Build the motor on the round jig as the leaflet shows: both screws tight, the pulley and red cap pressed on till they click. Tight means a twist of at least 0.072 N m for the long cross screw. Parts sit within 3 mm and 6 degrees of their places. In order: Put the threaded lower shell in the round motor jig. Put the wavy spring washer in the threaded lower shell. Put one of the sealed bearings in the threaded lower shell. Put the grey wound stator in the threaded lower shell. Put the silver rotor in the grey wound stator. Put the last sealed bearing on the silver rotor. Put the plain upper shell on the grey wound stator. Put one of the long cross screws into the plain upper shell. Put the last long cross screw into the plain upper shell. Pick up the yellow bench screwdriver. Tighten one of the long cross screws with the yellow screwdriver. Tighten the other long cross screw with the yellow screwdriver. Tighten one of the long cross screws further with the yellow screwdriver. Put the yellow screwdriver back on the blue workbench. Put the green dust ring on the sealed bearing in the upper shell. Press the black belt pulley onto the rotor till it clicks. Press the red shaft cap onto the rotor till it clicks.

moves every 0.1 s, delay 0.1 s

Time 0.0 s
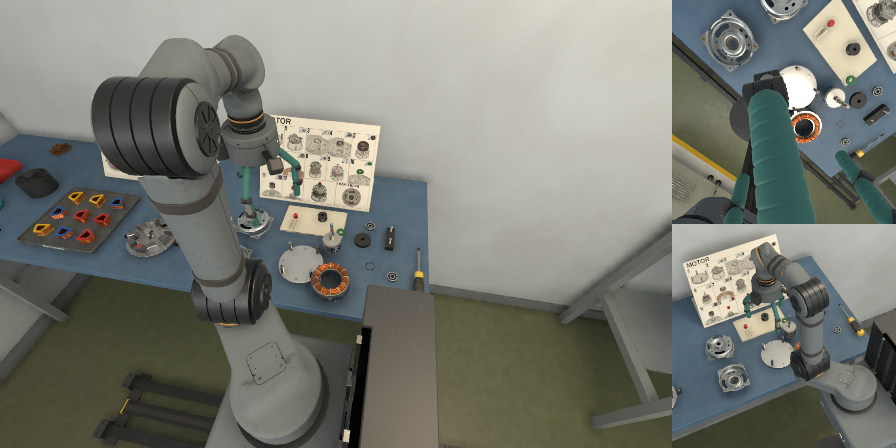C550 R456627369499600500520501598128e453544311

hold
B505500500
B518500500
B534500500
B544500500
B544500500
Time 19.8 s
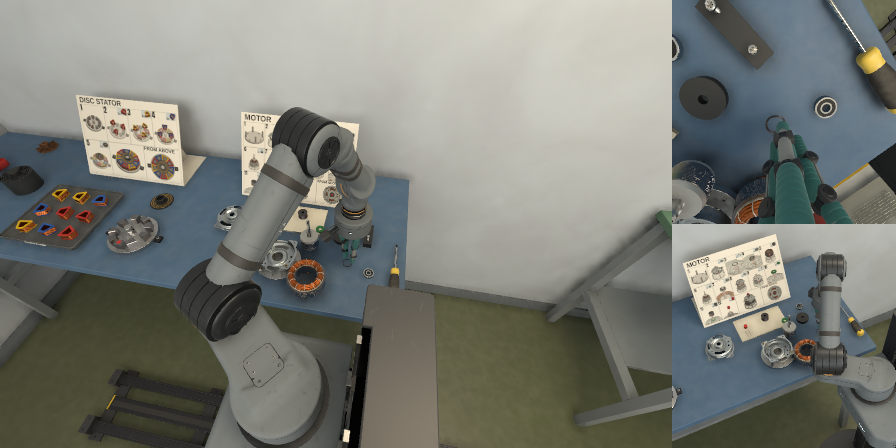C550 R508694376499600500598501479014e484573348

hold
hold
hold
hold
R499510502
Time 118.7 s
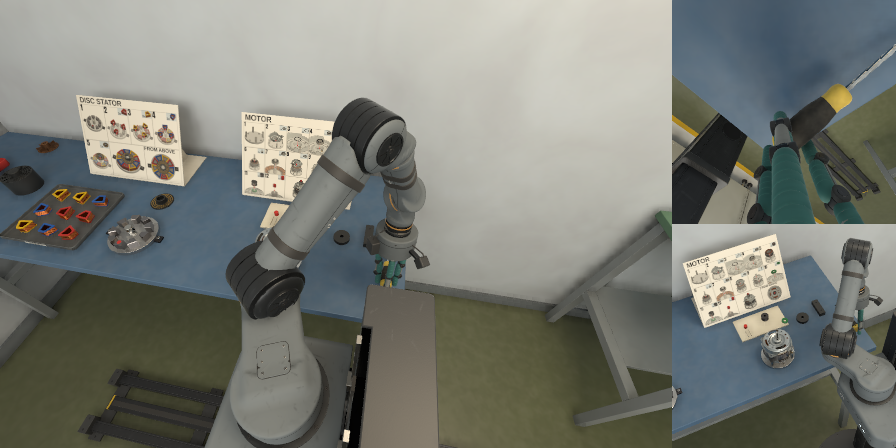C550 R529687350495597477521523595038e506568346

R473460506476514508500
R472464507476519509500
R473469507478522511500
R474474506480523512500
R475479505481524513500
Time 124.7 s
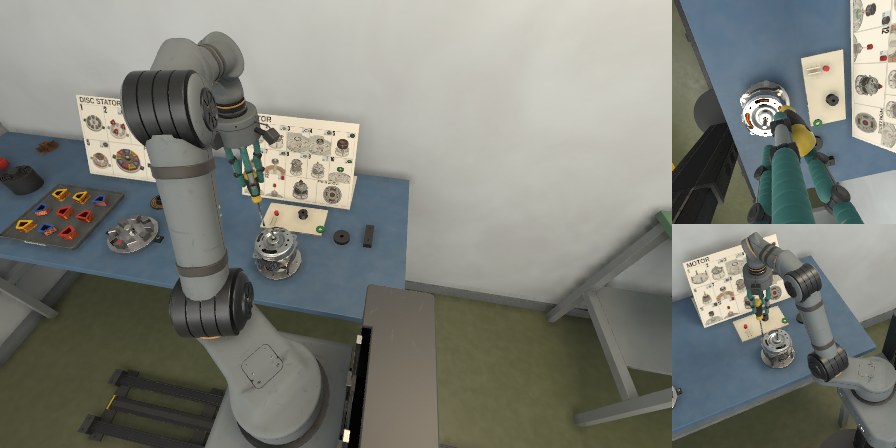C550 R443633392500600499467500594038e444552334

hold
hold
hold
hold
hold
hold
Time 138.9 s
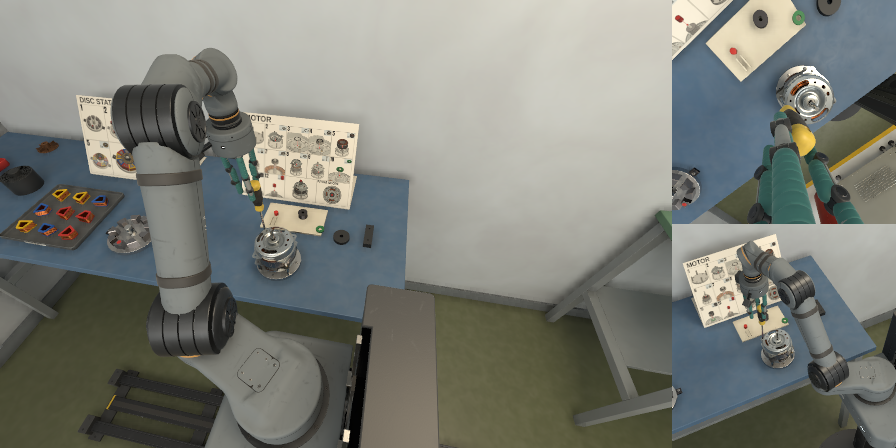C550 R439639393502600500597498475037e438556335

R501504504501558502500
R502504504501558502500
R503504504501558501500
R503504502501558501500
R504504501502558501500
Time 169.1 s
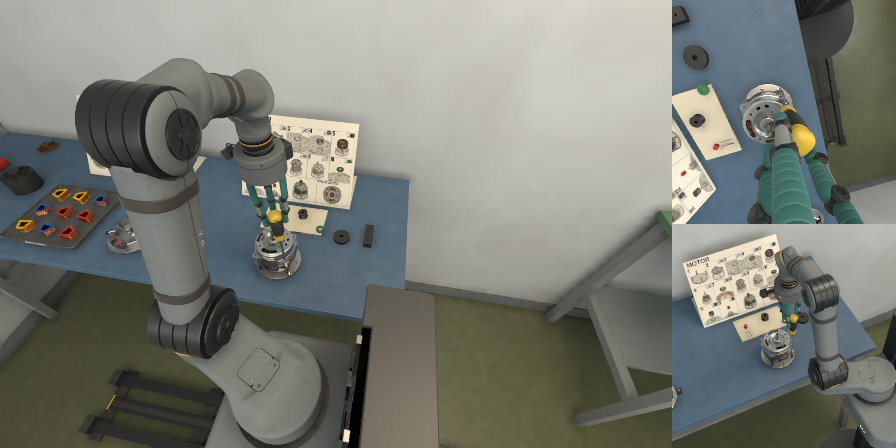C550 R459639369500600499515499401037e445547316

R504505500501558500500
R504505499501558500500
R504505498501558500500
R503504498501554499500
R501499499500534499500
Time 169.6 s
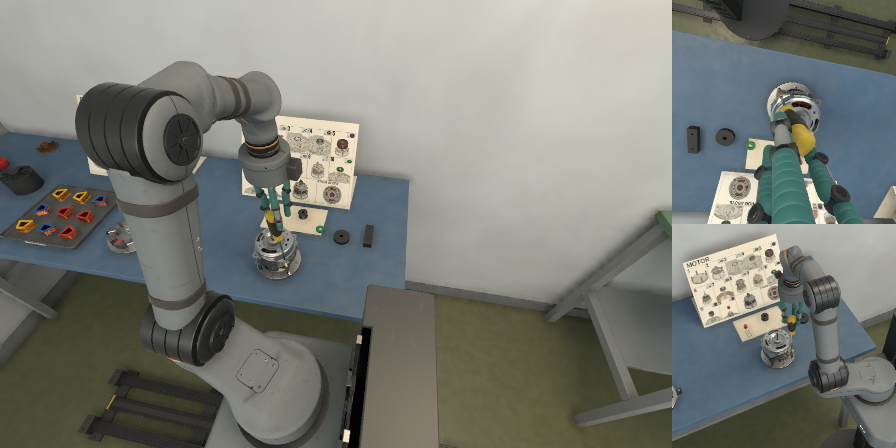C550 R461639368499600500419499442037e445548315

R500495501500508499500
R499494502500478499500
R498497503500454500500
R496499503500444500500
R495500503500442500500
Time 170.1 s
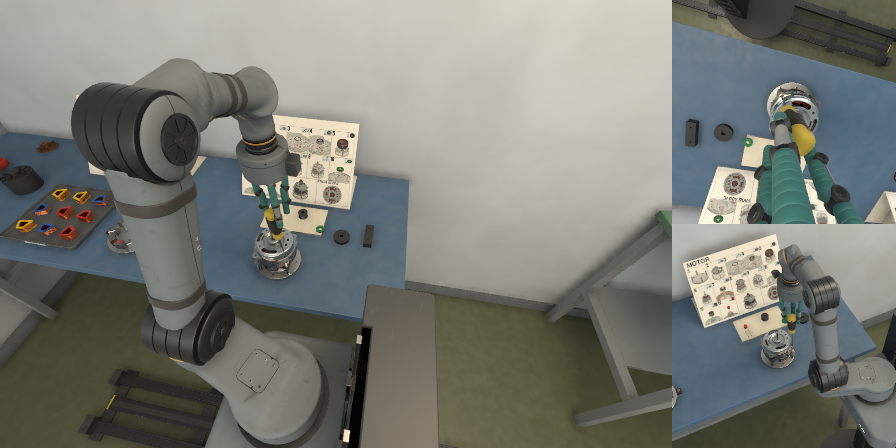C550 R460638369500600500438500422037e445547315

R495500502499443500500
R495500500499443500500
R495500499500443501500
R496500498499442501500
R496500498499443500500
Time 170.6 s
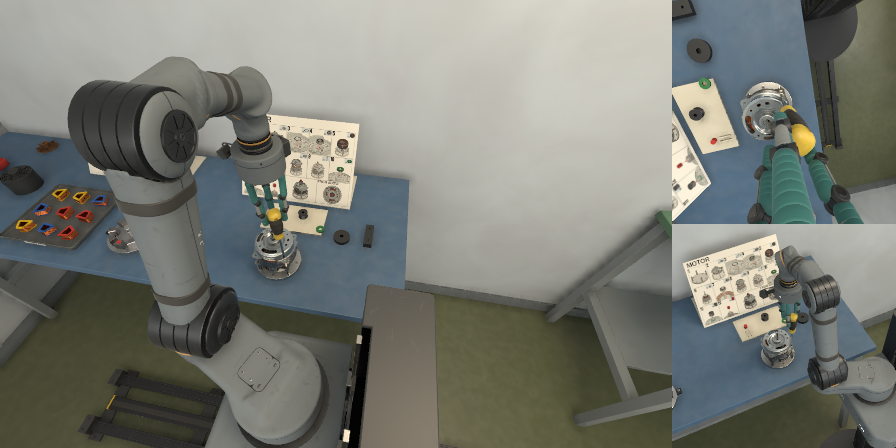C550 R458638369500600500542500409037e445547314

R497500497499442500500
R497500496500442500500
R498499495500442500500
R500499494499443500500
R501500495499443500500
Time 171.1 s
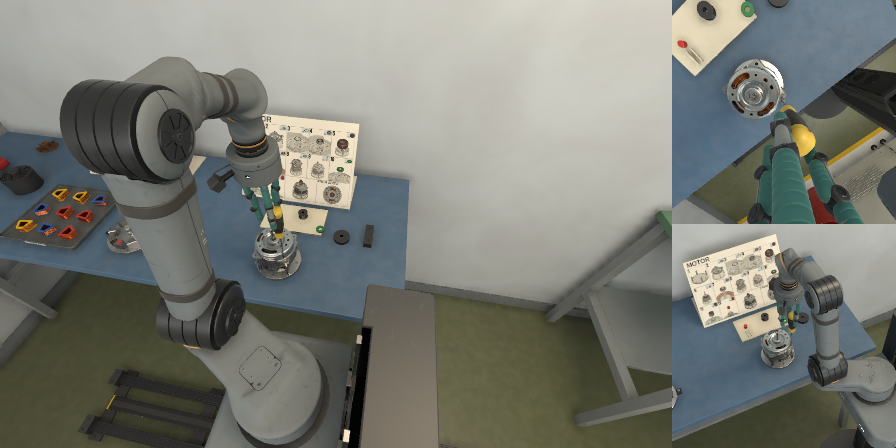C550 R456638367500600501600500497037e445545312

R502501496499443500500
R503500497499442499500
R503500497499442499500
R504499497499443500500
R504500498499443500500e503499499
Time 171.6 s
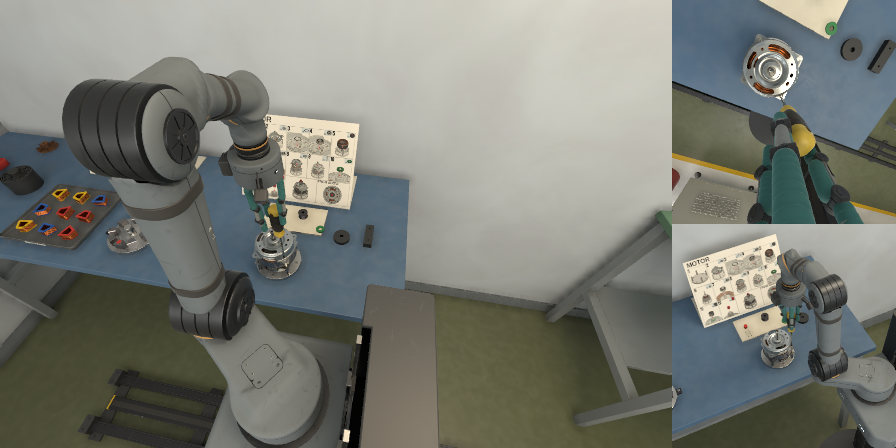C550 R457638365500600500547500588037e447544310

R505500500500443500500e503500500
R504500500500443500500
R504499501499447499500
R503500501499466499500
R501500501500488500500
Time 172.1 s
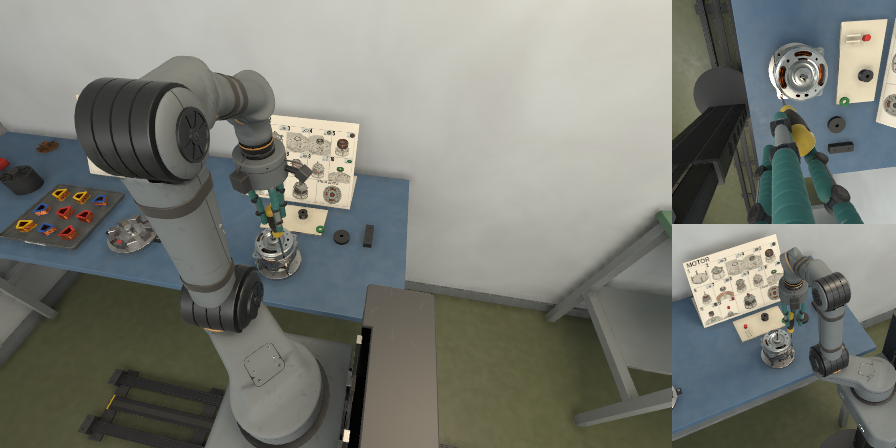C550 R460638365501600500450501586037e450544310

hold
hold
hold
hold
R500505499
R500509498500504500500
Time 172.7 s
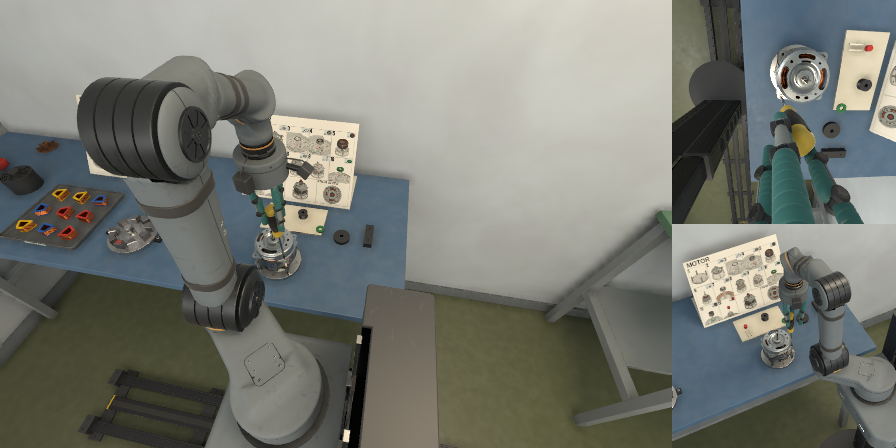C550 R460638365500600500446500584037e450544310

R498506498500525500500
R497503498500547500500
R495503499500556500500
R495503500499557501500
R495503501499557501500
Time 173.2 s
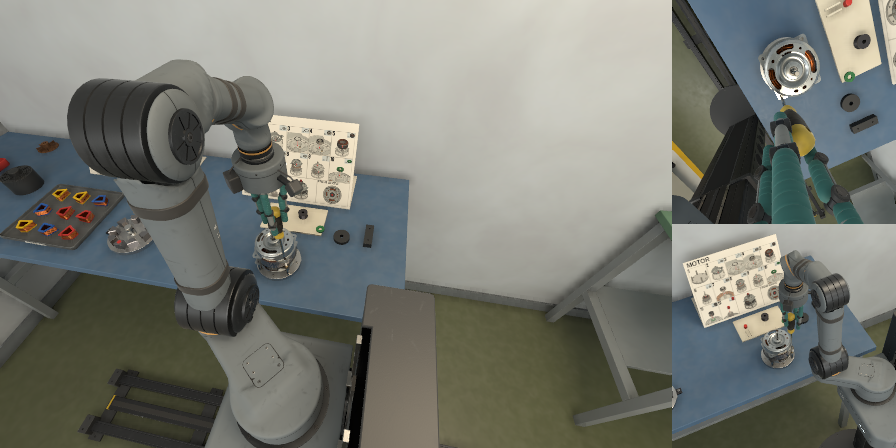C550 R459640364500600501502499600037e448544310

R495503502500558501500
R496503502500558501500
R496503503500558501500
R497503504500558501500
R498503504500558501500
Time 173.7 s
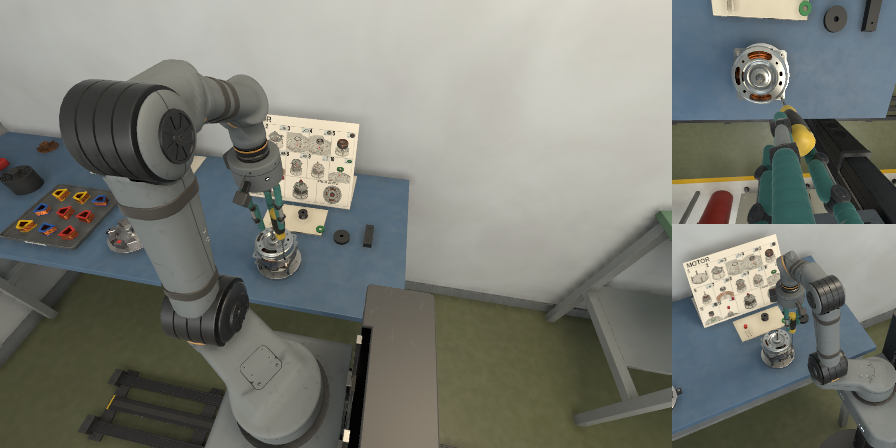C550 R457640366501600501590499544037e445545312

R499503505500558502500
R500504505501559502500
R501504504501558501500
R502504504501558501500
R503504504501559501500
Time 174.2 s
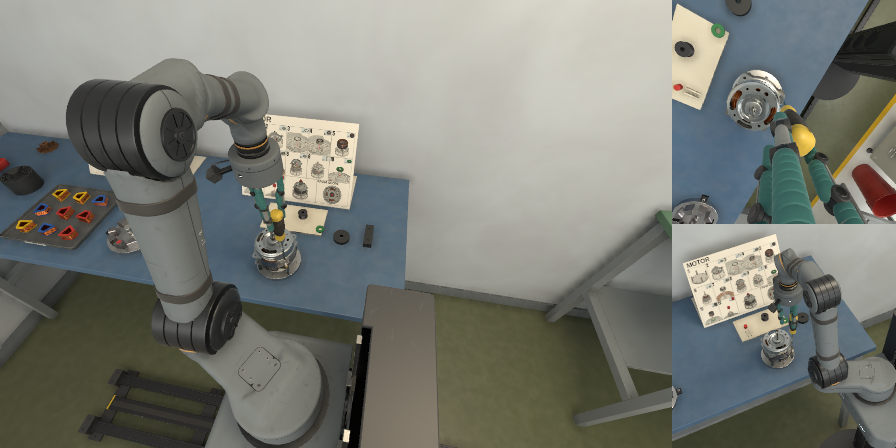C550 R457640368501600500580499440037e444546315

R504504503501558501500
R504504502501558501500
R504504500501559500500
R504504499501558500500
R504504498501558500500
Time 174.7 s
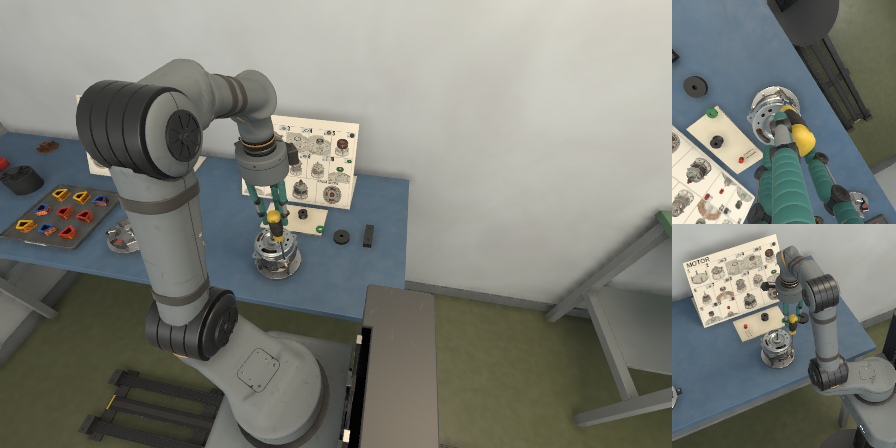C550 R459639369500600499481499402037e445547316

R504504498501558500500
R503503497500554500500
R502499499500534499500
R500494500500508499500
R499493502500478499500
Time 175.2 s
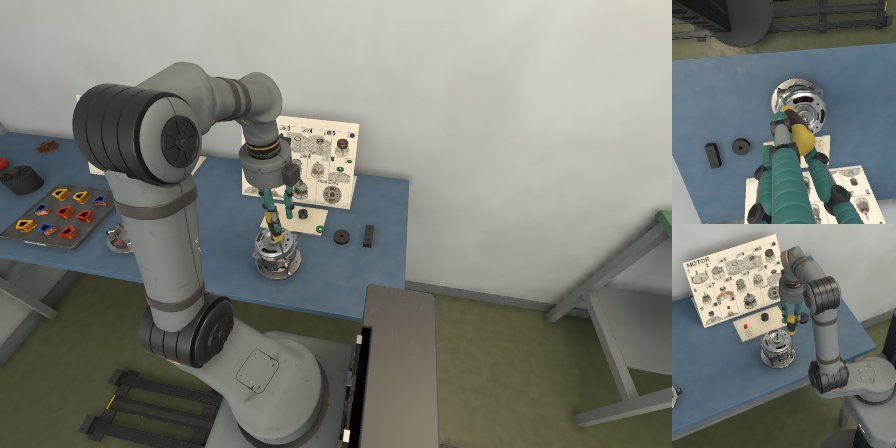C550 R461639367499600500409499458037e445548314

R497497503500454500500
R496500504500444500500
R495500503500443500500
R495500501499443500500
R495500500499443500500
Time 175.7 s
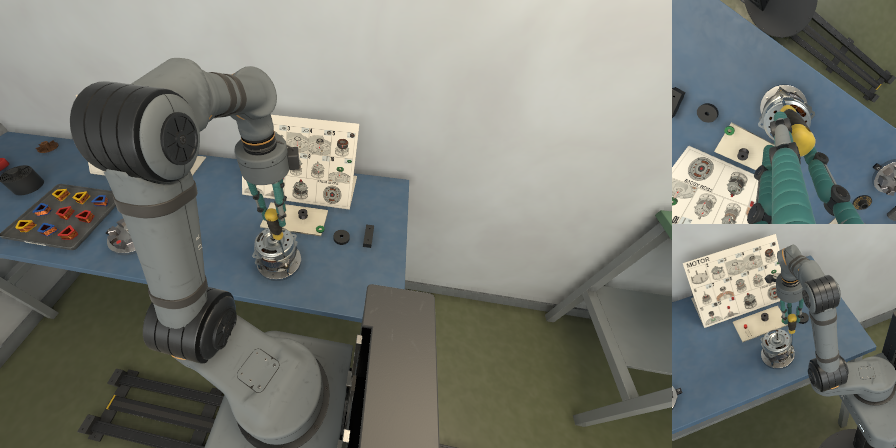C550 R460638369500600500467500406037e445547314

R495500499500442500500
R496500498500442500500
R496499497499443500500
R497499496499443500500
R498500496499442500500
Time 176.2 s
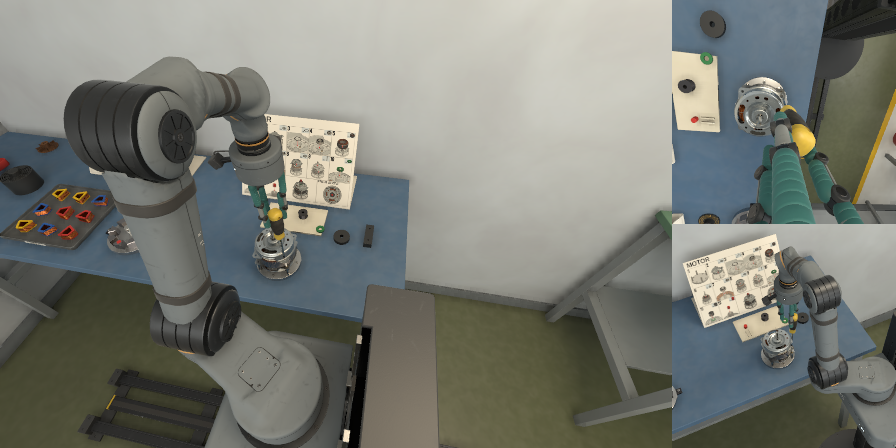C550 R457638368501600500569500428037e445546313

R498500496499442500500
R500500496499443500500
R501500495499442500500
R502500495499442500500
R503499496499443500500
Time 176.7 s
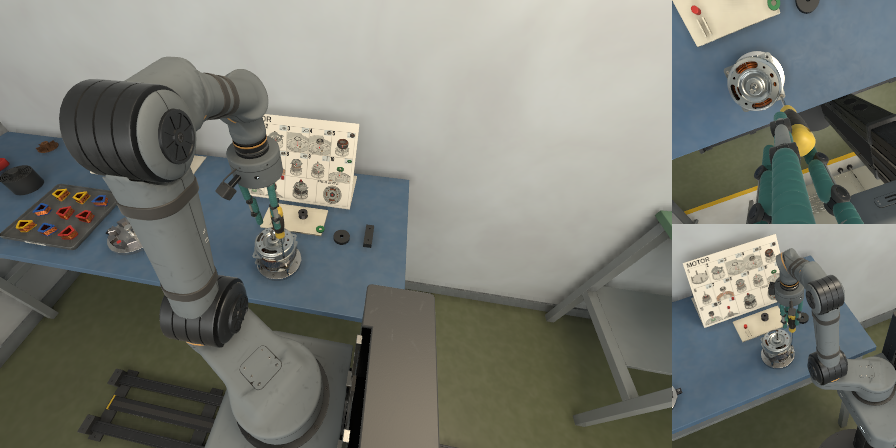C550 R456638366500600500596500530037e446545311

R503500497499443500500
R504500498500443499500
R504500499500443499500
R504500499499442500500
R504500500499442500500e504500502
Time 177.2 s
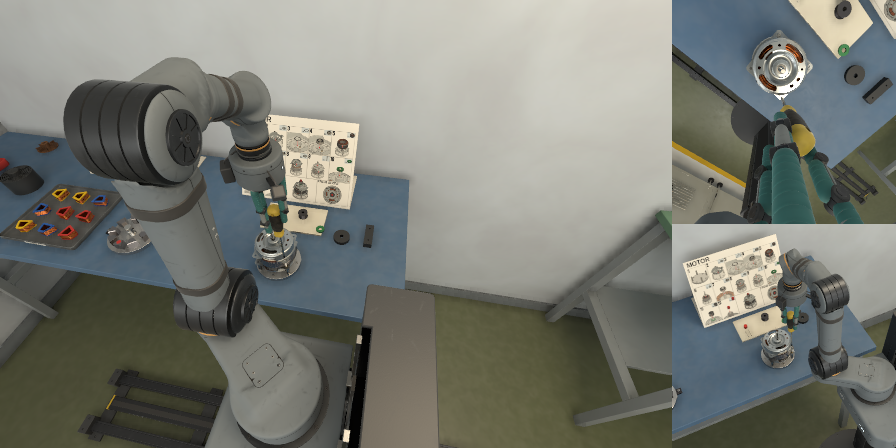C550 R458638364500600501517499599037e448544309

R504500502500447500500
R502499501500468500500
R501499500500489500500
R501500500500498500500
hold
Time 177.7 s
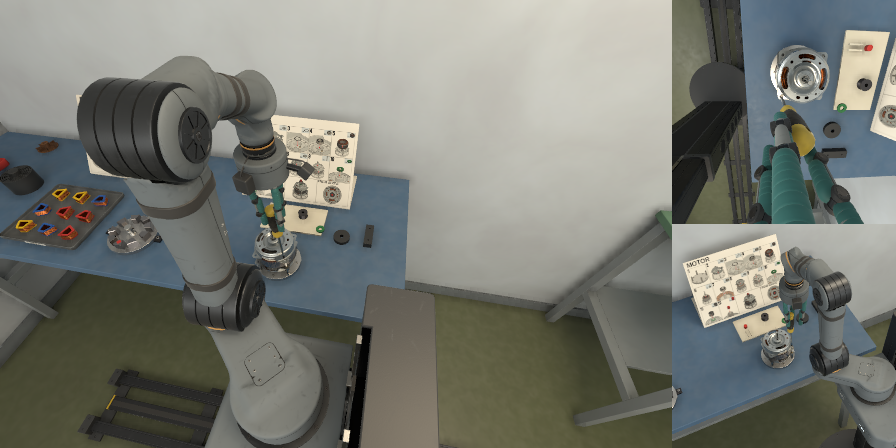C550 R460638365500600500446500584037e450544310

hold
hold
R499505500
R499509500500504500500
R498507499500524500500
R496504498500546500500
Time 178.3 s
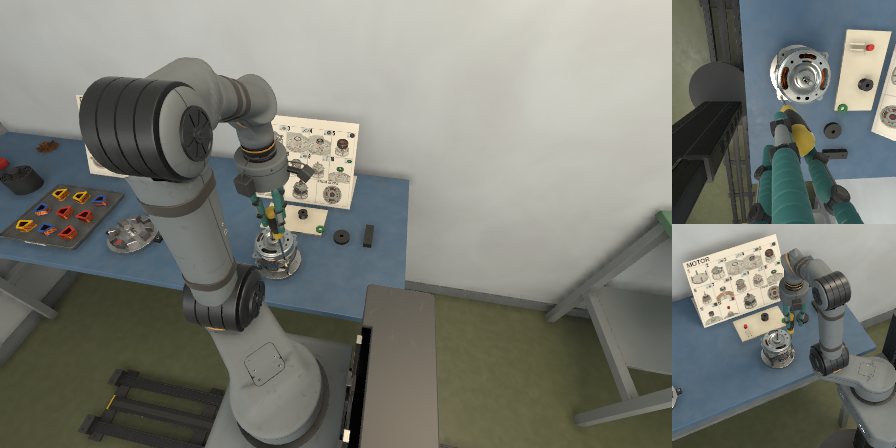C550 R460640365500600500448500585037e450544311

R495504498500556500500
R495504500499558500500
R496504501499558501500
R496504501499559501500
R496504502500559501500
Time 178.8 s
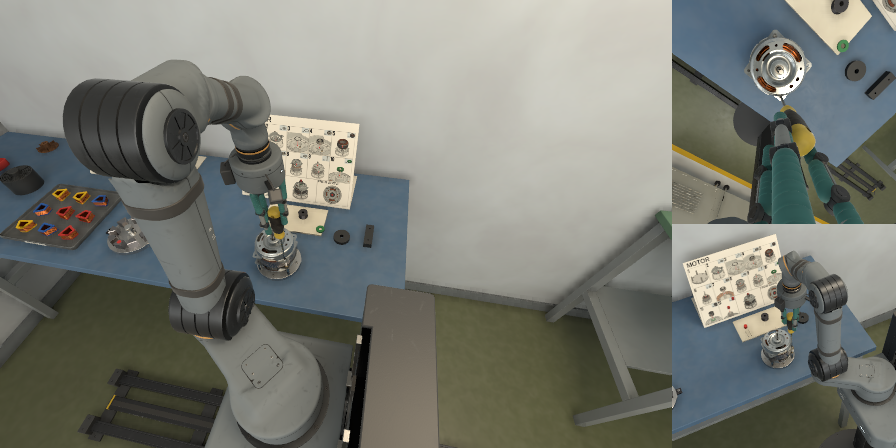C550 R458640365501600501543499590037e447544311

R496504502500559501500
R497504503500558501500
R498504504500558502500
R499504505500558502500
R500504505500558502500
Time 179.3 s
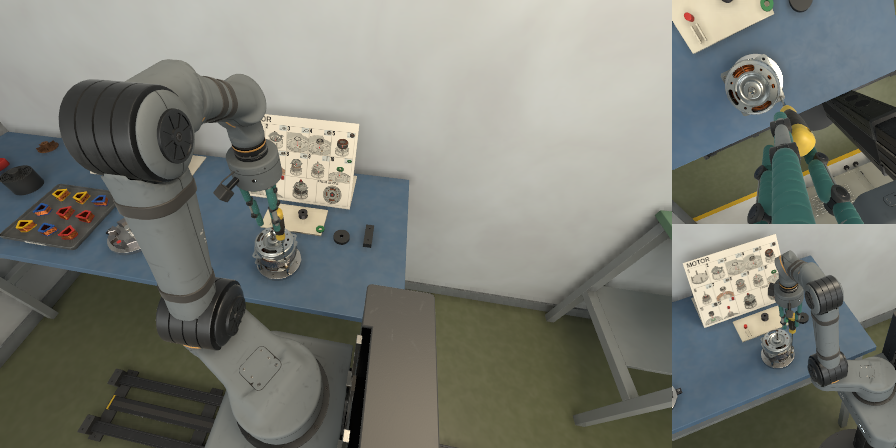C550 R456640367501600500600499501037e445545313

R501504504501558502500
R502504504501558501500
R503504504501559501500
R504504503501558501500
R504504501502558501500
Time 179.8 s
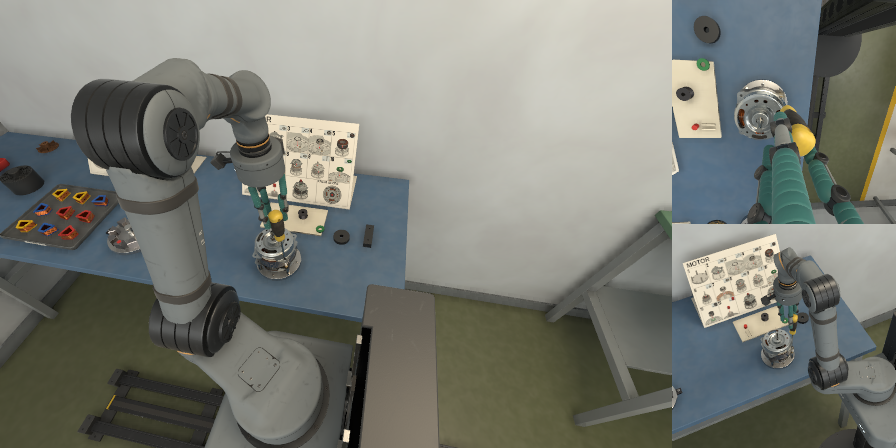C550 R458640369501600499546499411037e445547316

R504504500502558500500
R504504500501558500500
R504504499501559500500
R504504498501559500500
R504504497501554500500
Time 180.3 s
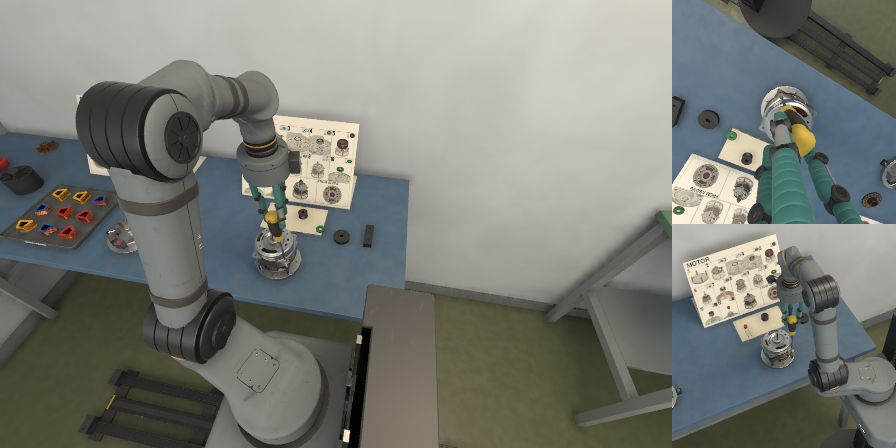C550 R460640368500600499441499419037e445547315

R502499499501534499500
R501494501500508499500
R500494503500477499500
R497497503500454500500
R496499503499444500500
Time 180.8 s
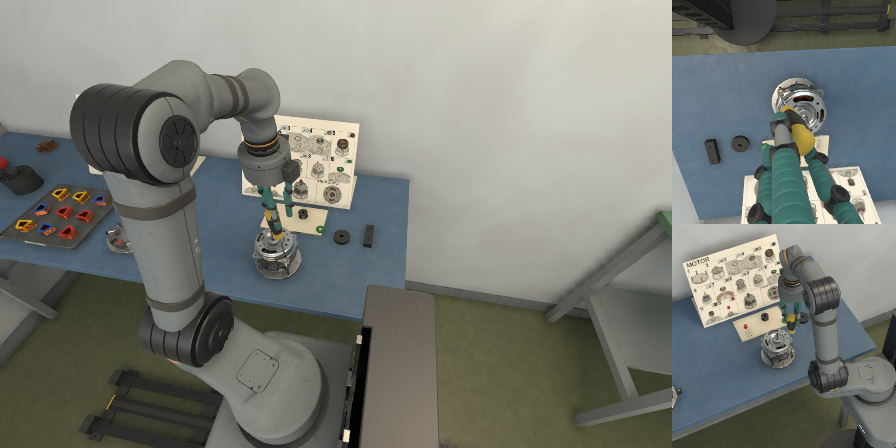C550 R461638368500600500416500445037e445547314

R495500502499442500500
R495500501500442500500
R495500500500443500500
R495500499499443500500
R496500499499443500500
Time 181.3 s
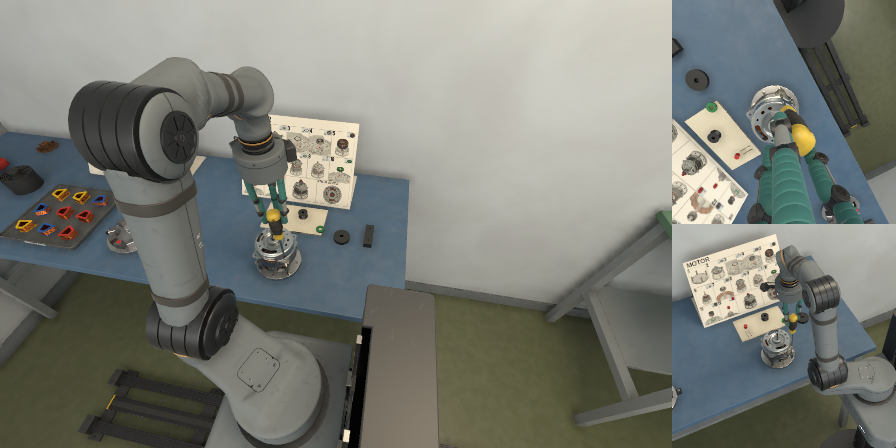C550 R459638369501600500510500401037e445547314

R496500498499442501500
R497500496499442501500
R498499495500442500500
R499499495500443500500
R499500495499443500500
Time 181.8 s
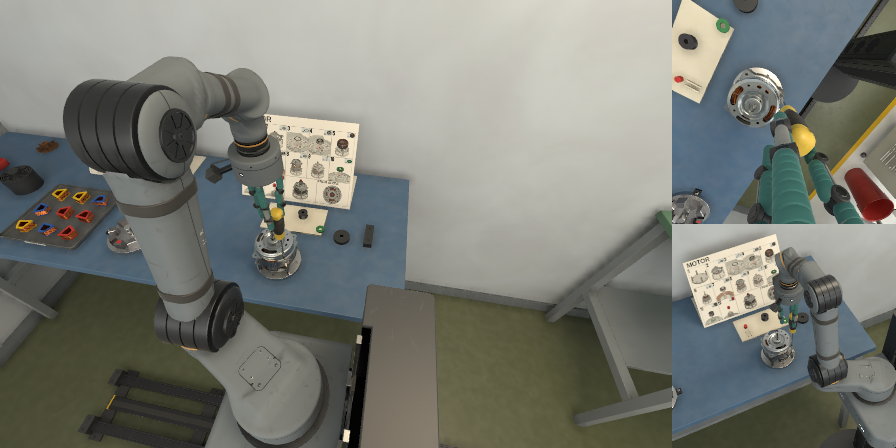C550 R457638367500600501594500465037e445545312

R501500496499442499500
R502500496499442499500
R503500496499443500500
R504500497499442500500
R504500498499443500500
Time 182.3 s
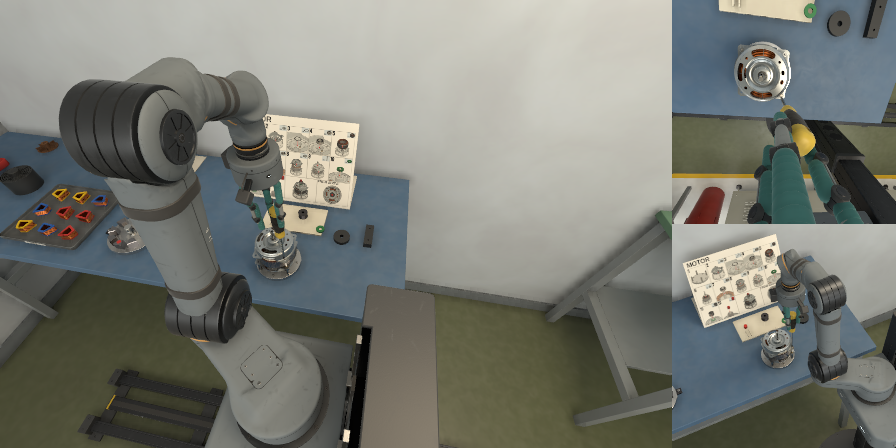C550 R457638365500600500574500568037e447544310

R504500498499443500500
R504500499499443500500
R504500501500442499500e504499501
R504500501500446500500e503499501
R502499500500467500500
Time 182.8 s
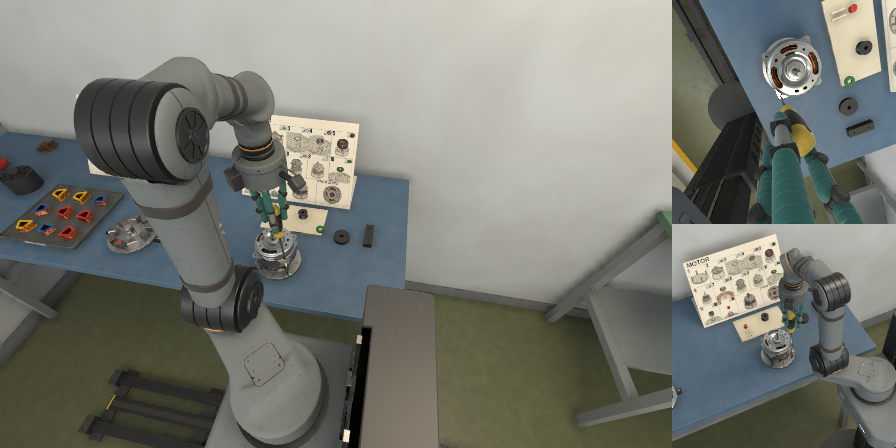C550 R459638364500600500473500596037e450544310

R501499500500489500500
hold
hold
hold
hold
R499505500
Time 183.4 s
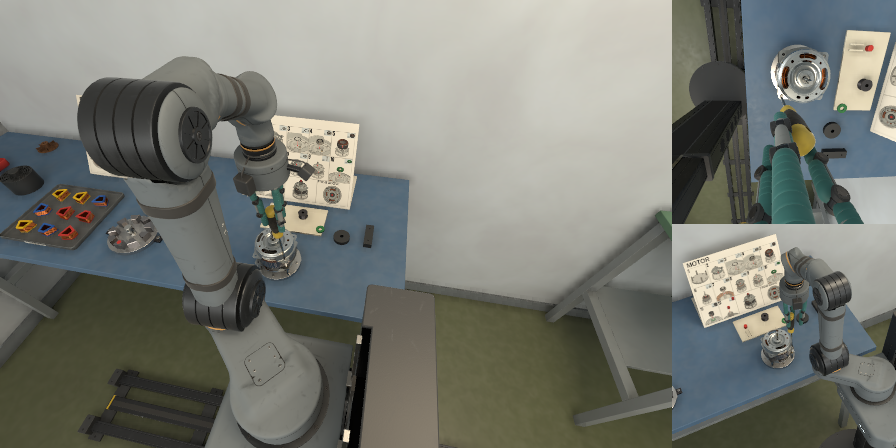C550 R460638364500600500446500584037e450544310

R499510500500504500500
R498507500500525500500
R497507499500547500500
R496507500500556499500
R495507500500558500500
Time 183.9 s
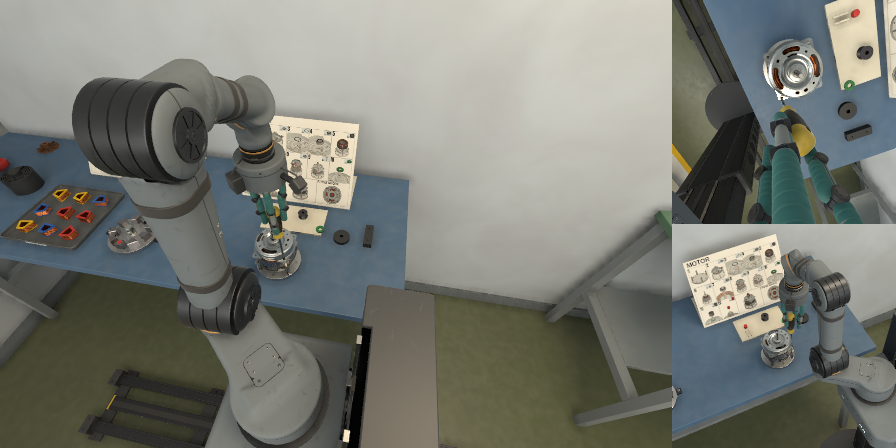C550 R459639365500600501491499600037e449544311

R496507501500558500500
R496507502499558500500
R497507503499558501500
R497507503499558501500
R497507503500558501500
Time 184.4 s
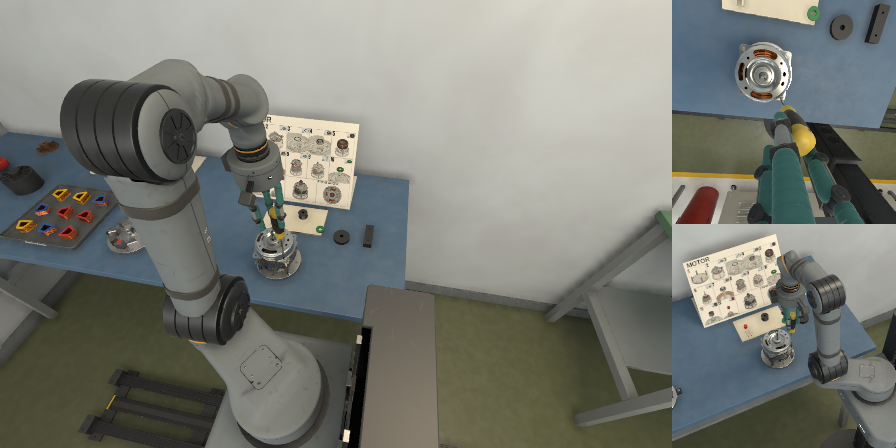C550 R457639366501600501585499553037e446545311

R498507504500558501500
R499507504500558501500
R500507505500558502500
R502507504500559502500
R502507504501559502500
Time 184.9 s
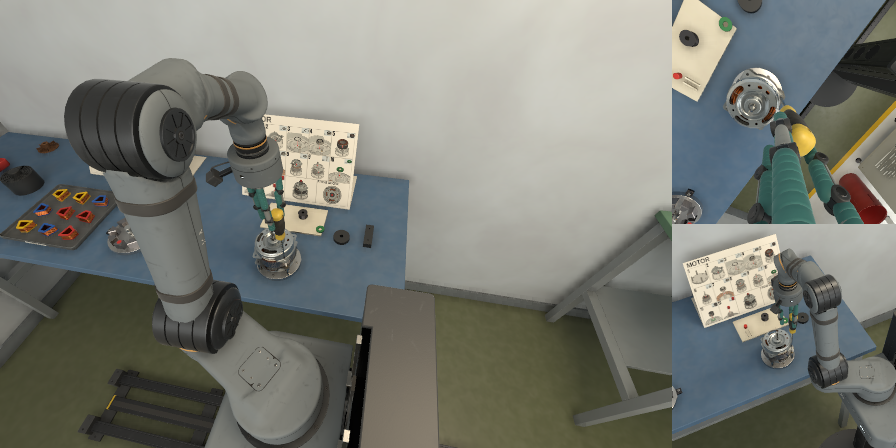C550 R457639368501600500586499449037e444546314

R502507503501558501500
R503507502501558501500
R504507502501558501500
R504507501501558501500
R504507500501559501500
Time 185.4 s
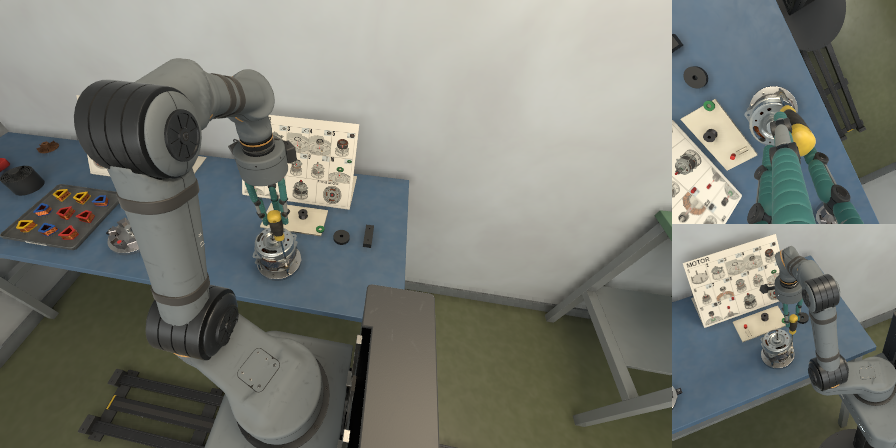C550 R459639369501600499493499400037e445547316

R504508498501559500500
R503508497501558500500
R503507497501554500500
R501502499501534499500
R500498501500508499500
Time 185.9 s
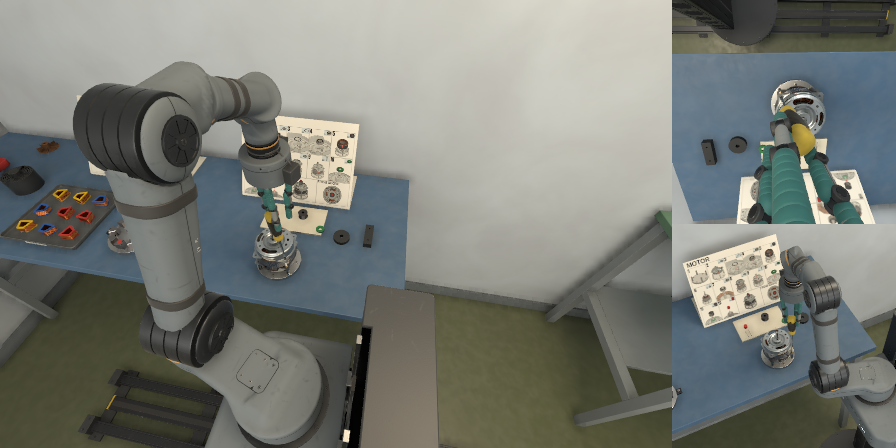C550 R461639368499600500411499455037e445547315

R499497503500478499500
R498497503500454500500
R497499503500444500500
R496500503499442500500
R494500502499443500500
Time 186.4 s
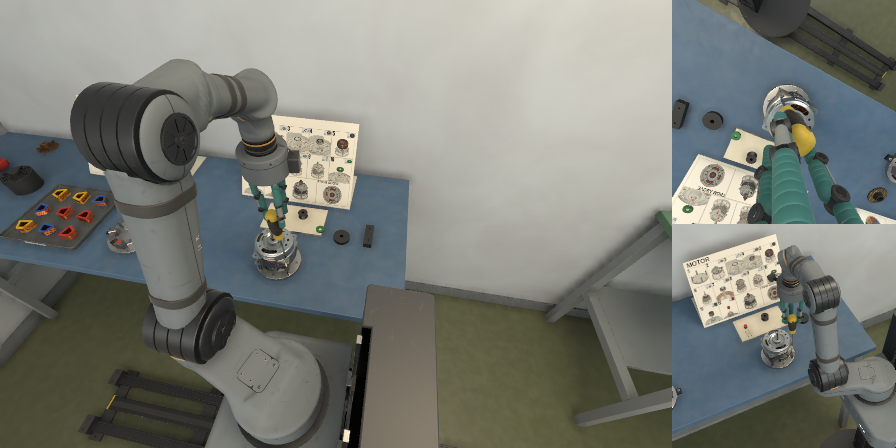C550 R460638369501600500456500410037e445547314

R494500501500443501500
R495500499500442501500
R496500498499443500500
R496500497499442500500
R497500497499442500500
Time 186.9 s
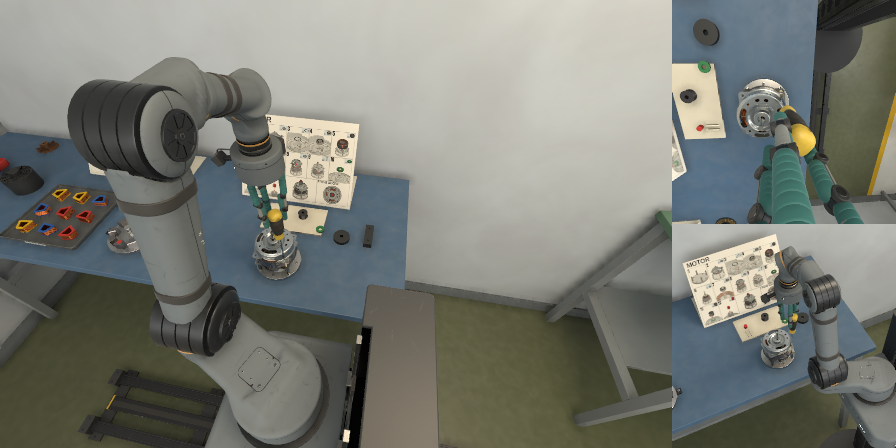C550 R457639368500600500561500421037e445546314

R498499496499443500500
R499499495499443500500
R500500495500443500500
R501500496500442500500
R501500496499443500500
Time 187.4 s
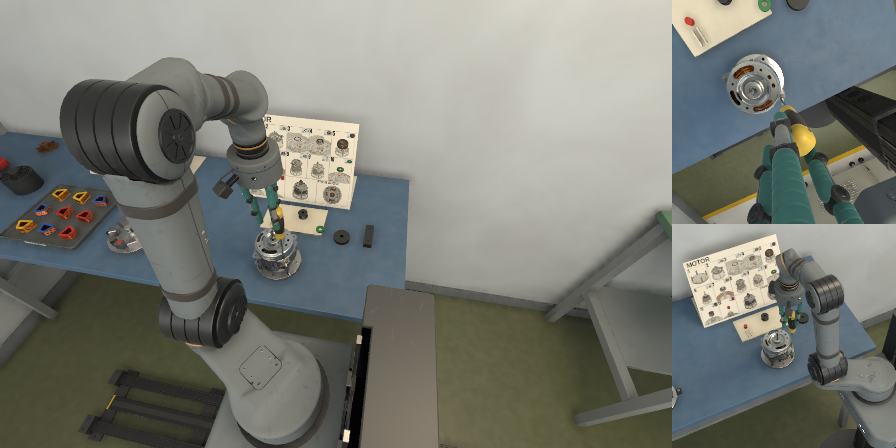C550 R456638366500600501598500519037e445545312

R502500496499443499500
R503500497499442499500
R504500497499443500500
R504500498499442500500
R504500499499442500500
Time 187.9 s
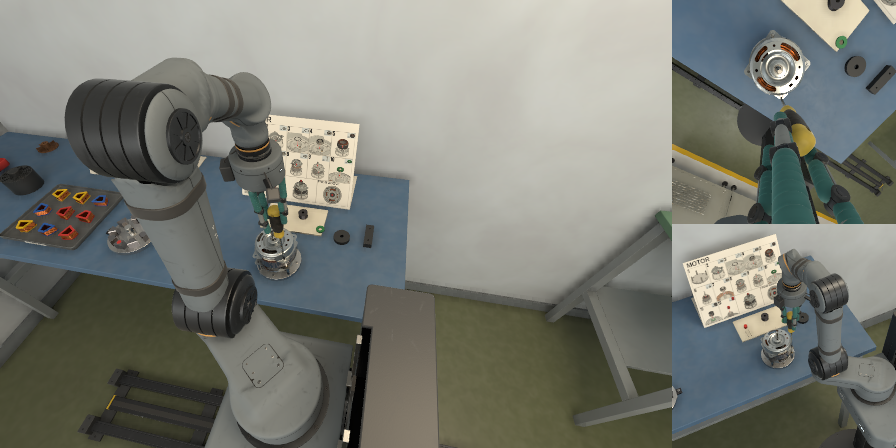C550 R458639364500600500527500596037e448544310

R504500501499443500500
R504500501500447500500
R503500501500467500500
R501500500500489500500
hold
